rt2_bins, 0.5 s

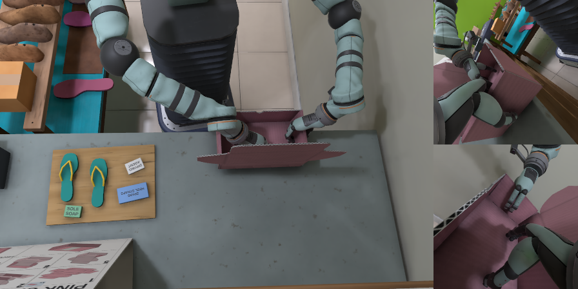R 553 106 13, 5 0 -100, 40 92 2, 81, tips 14 -6 103, 18 89 104, 3 90 105. L 548 249 29, 26 -1 -97, 7 100 1, 18, tips 13 -24 105, 18 -55 105, 5 -55 105. Base. Camera 857 -96 981, -33 10 -94, 18 98 4

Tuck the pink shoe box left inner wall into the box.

0 128 128 128 128 128 128 0 128 128 128 128 128 128 128 128 128 128 128 128 128 128 128 255 131 106 120 127 137 125 127 137 124 128 128 128
